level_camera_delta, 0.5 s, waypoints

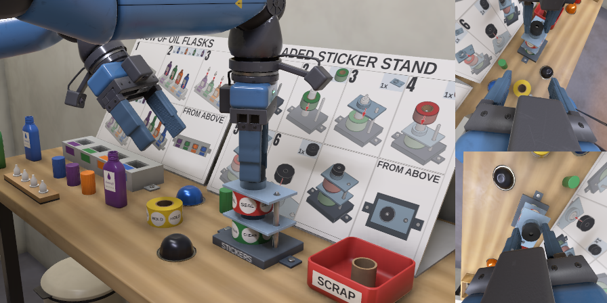R 37 236 694, 0 100 0, 22 0 97, 43. L -102 205 762, 59 74 -31, -46 0 -89, 74. Camera 357, 0 29 96, 100 0 0

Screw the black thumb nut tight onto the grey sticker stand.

R500500500499428500487 L500500500
